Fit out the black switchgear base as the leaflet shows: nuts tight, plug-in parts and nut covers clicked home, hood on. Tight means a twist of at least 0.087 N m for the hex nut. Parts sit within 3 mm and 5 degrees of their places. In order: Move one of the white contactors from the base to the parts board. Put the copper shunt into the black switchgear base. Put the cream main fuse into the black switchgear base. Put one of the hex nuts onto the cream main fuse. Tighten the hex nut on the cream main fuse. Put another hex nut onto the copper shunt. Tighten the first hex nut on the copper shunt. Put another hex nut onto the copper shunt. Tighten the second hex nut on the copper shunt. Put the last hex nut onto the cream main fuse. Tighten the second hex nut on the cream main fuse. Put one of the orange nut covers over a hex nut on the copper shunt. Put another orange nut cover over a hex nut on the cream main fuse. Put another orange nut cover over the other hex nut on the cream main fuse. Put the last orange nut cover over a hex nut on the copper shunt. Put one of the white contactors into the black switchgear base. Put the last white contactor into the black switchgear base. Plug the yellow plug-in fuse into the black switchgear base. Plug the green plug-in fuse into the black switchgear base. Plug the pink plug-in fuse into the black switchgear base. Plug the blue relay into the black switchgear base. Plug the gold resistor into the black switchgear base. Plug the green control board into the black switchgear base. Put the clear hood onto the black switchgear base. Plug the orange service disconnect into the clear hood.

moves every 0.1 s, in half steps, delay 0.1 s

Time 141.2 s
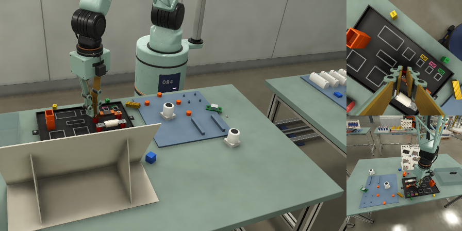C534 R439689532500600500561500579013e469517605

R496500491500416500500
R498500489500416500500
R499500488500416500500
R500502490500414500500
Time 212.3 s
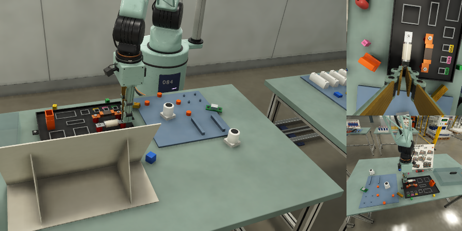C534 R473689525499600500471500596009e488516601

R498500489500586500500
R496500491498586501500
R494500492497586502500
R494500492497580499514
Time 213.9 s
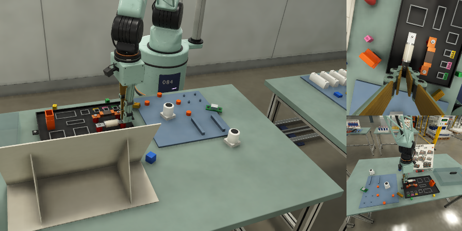C534 R472689526500600500446501584013e487515602

R493500507501416502500
R492500506500416500500
R491500504500416500500
R492500503500432500487
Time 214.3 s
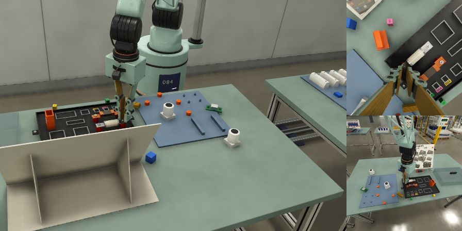C534 R470689528500600500408500538014e486515602

R496500501500460500500
R500500500500502500500
R505500497501546502500
R508500497501576502500
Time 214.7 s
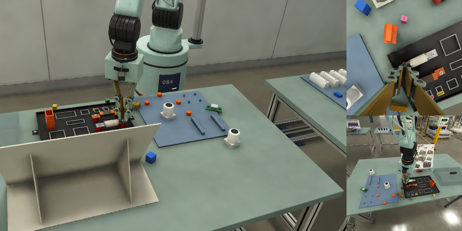C534 R470689528500600500402500521009e486515603

R508500494500586500500
R507500493499588498500
R507500493499586498500
R504500492499586498500
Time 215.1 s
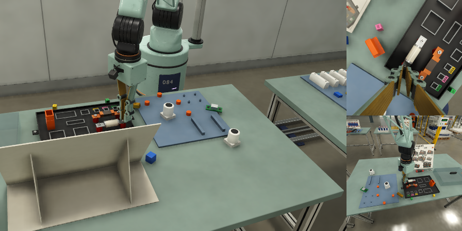C534 R472689527500600501432499573009e487515602

R503500491497586499500
R500500490497586499500
R499500491497586499500
R498500489498586501500
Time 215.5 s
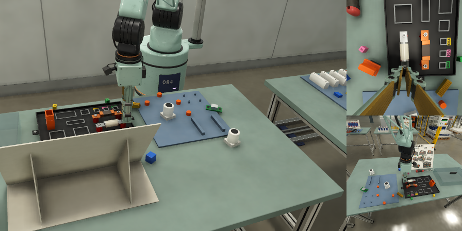C534 R473689525500600501486499599009e488516601

R496500491498586501500
R494500492498586501500
R493500493497580499514
R495500496497556499504
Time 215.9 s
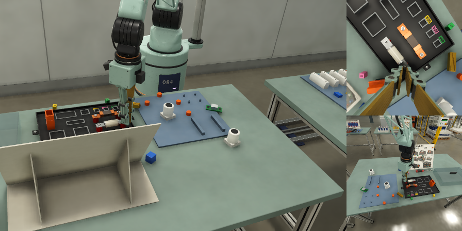C534 R473689522500600501544499590009e488517599

R496500498498528501500
hold
R499500498500502500500
hold
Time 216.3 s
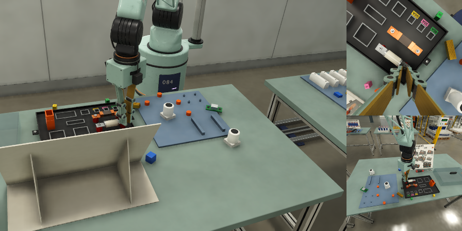C534 R472689522500600500561500579013e487517600

R500500500
hold
hold
R501500504500466500500
R503500508500432500500
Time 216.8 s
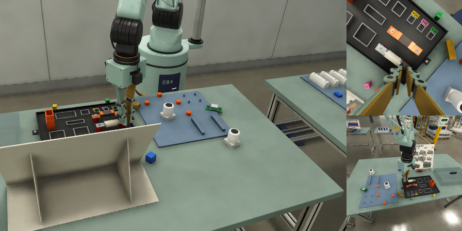C534 R472689522500600500561500579013e487517599

R504500509500416500500
R502500511500416500500
R501500512500416500500
R501500512500414500500
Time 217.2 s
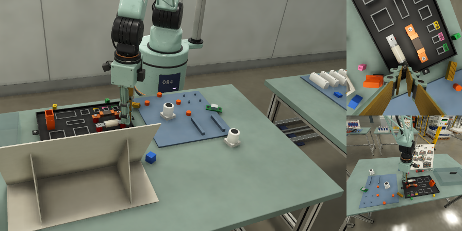C534 R473689524500600500512500599013e487516600

R500500510500414500500
R497500509500416500500
R494500509500416500500
R491500508500416500500
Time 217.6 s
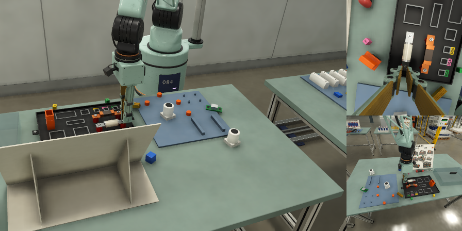C534 R472689526500600500453500588013e487515602

R491500508501416502500
R492500506501416502500
R492500506500416500500
R492500503500432500487
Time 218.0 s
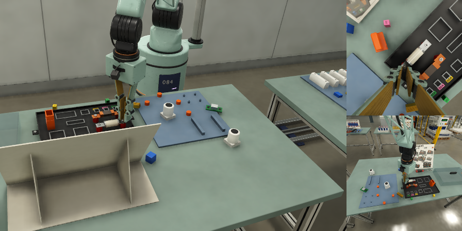C534 R471689528500600500411500545013e486515602

R496500501500460500500
R501500497501502502500
R505500497500548500500
R509500496500576500500
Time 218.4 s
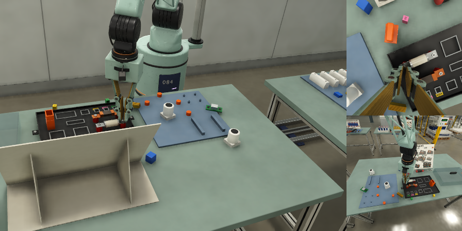C534 R470689528500600500401500517009e486515603

R508500494500586500500
R507500493500588500500
R506500491498586497500
R504500492496586498500
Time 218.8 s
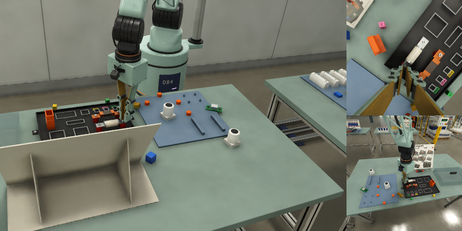C534 R472689527499600501426498567009e488515602

R503500491497586499500
R500500490498586501500
R498500489499586498500
R498500489499588498500
